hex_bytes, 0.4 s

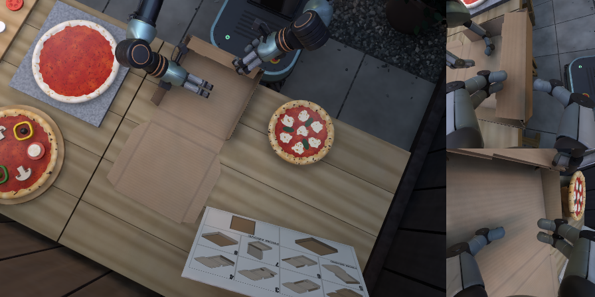R -63 1051 344, 68 72 -14, 59 -65 -47, 48, tips 0 -33 131, 12 33 132, -12 33 131. L 47 1024 427, -68 73 2, 43 37 82, 43, tips 0 28 129, 12 -27 131, -12 -35 137. Base. Camera 1086, 0 99 16, 100 0 0

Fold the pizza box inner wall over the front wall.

8008008008008008008BF8007F08068008008008008008008248707B184D82983EAD38008008008008008008008497CF800800800
